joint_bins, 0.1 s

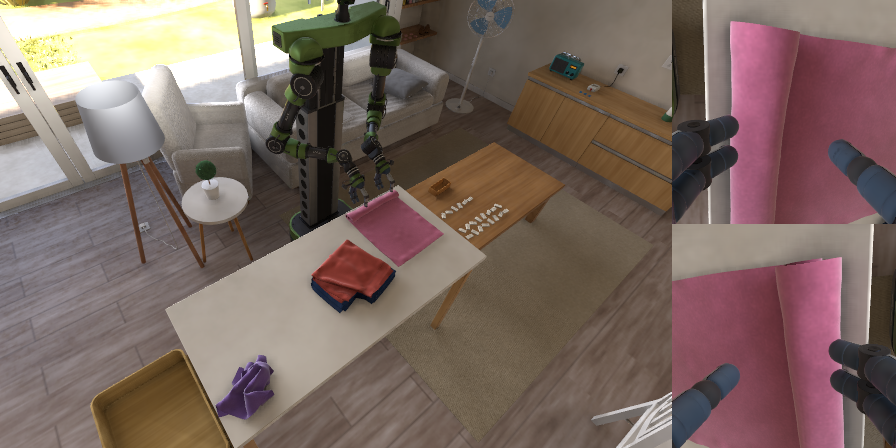R joints -37 -31 123 -51 -47 -121, 380 -132 874, 41 -1 -91, -91 4 -41, 62, tips 0 -40 146, 12 39 147, -12 40 147. L joints -48 -26 119 -54 -54 -115, 377 48 874, 41 0 -91, 91 0 41, 62, tips 0 40 146, 12 -39 147, -12 -39 147. Torso joints 672. Base. Camera 1259 -1083 2140, -49 45 -75, 63 78 5

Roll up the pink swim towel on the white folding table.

125 127 123 119 129 138 125 128 128 128 128 128 128 128 128 128 125 127 123 121 129 137 126 128 128 128 128 128 128 128 128 128 128 128 128 128
